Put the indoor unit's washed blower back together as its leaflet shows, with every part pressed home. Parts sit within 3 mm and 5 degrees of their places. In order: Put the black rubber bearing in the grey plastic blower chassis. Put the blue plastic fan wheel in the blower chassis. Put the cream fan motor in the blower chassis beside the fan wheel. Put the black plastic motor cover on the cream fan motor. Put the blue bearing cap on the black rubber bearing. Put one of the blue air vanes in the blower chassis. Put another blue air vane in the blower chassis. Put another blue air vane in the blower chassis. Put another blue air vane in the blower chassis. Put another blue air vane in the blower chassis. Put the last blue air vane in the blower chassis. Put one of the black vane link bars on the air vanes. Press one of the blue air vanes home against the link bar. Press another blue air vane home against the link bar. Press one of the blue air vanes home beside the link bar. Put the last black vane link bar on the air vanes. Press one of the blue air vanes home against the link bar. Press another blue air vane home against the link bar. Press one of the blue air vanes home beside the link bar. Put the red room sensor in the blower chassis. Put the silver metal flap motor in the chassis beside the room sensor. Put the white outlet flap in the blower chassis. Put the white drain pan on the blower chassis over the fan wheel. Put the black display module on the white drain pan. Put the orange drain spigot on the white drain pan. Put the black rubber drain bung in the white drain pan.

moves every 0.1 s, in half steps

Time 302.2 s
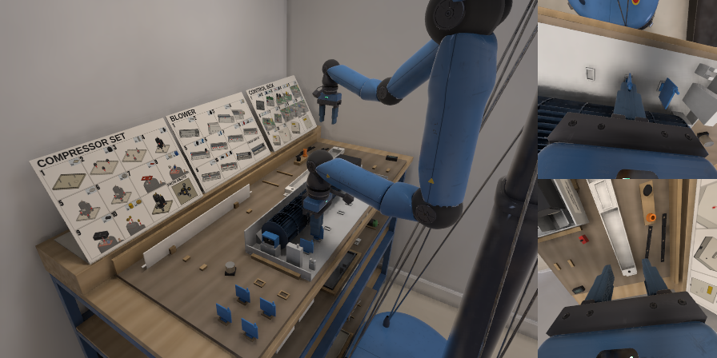C527 R563619613500600500422500563051e604569546 L529656459499600500442500418002e580595397

L500500500500500500500
hold
hold
hold
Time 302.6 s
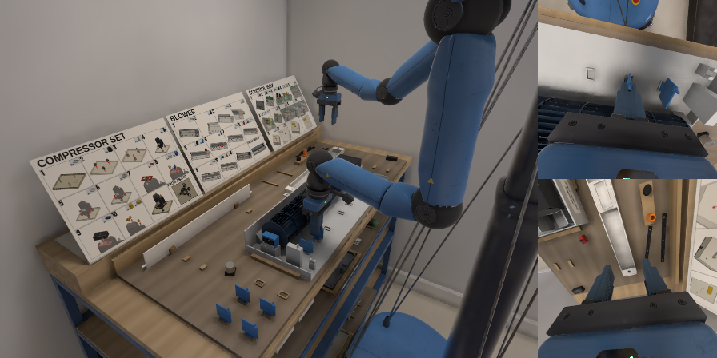C527 R563619614500600500422501563051e604569546 L529656459499600500442500418002e580595397

hold
hold
L502500499
L503500498499500498500
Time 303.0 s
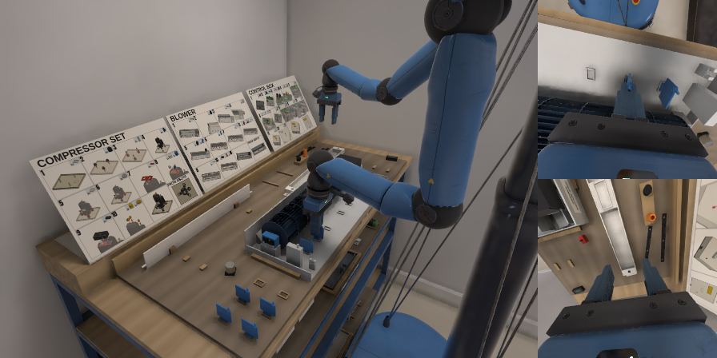C527 R563619614500600500422500563051e604569546 L529656459499600500442500418002e580595397

L503500498
hold
L500500500
L500502500
L502504499
